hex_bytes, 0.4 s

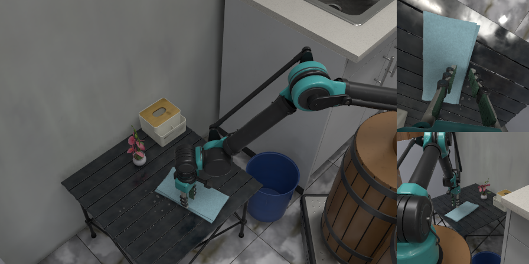R -37 1414 894, 2 100 3, -53 3 -84, 32. Camera 1897, 0 76 65, 100 0 0

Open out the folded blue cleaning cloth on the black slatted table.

76681092180180481FCA0
